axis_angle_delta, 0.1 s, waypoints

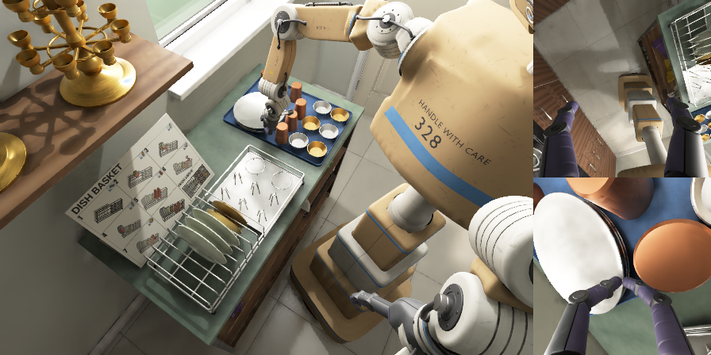R 145 -612 885, -6 -39 -92, 30 87 -39, 0, tips 0 -8 145, 0 7 146. L 440 172 1338, 0 0 -100, 0 -100 0, 126, tips 0 75 146, 0 -74 147. Base. Camera 614 93 1848, -30 -44 -85, -84 55 1

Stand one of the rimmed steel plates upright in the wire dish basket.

right position: 0.1 0.0 0.3; gripper: 0.0; thumb: 0.0 1.3 -0.6; index: 0.0 -2.1 -1.1
left position: 0.0 0.0 0.0; rotation: -0.83 -0.55 0.07 0.1
base: 0.0 0.0 0.0
